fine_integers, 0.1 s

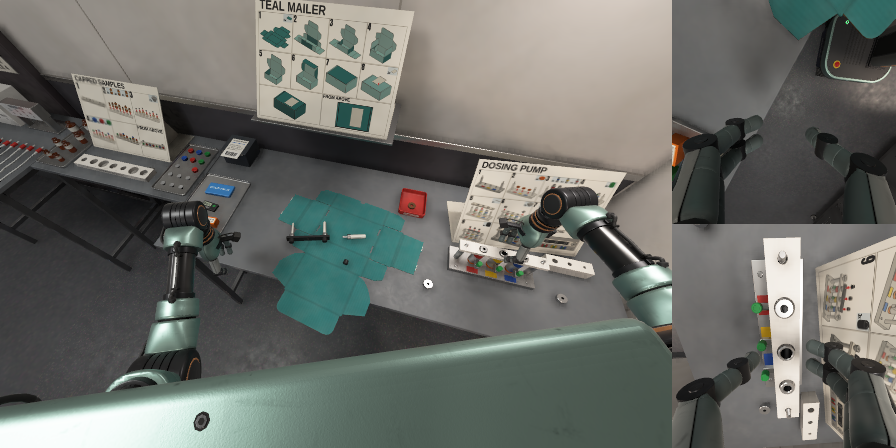R 400 -561 137, 3 -3 -100, 93 -37 4, 50, tips 0 -35 145, 12 32 147, -12 32 147. L 478 281 114, 1 1 -100, -100 -7 -1, 46, tips 0 32 146, 12 -31 147, -12 -31 146. Base. Head -7 57. Camera 123 -11 807, 54 -7 -84, -13 -99 0
39969,-56149,13704,25693,17365,189,4960,0,-3482,14497,1151,3193,14676,-1152,3182,14666,47814,28135,11356,-22871,21416,-5,4637,0,3245,14578,1152,-3107,14671,-1151,-3096,14645,0,0,0,-1259,9958

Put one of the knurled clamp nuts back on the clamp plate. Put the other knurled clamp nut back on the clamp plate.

39189,-51322,14673,25153,18270,209,5046,0,-3435,14500,1151,3341,14670,-1152,3313,14657,45067,28328,11817,-22719,21663,22,4635,0,3256,14574,1151,-3120,14665,-1152,-3138,14627,-2,-7,-1,-1258,9958
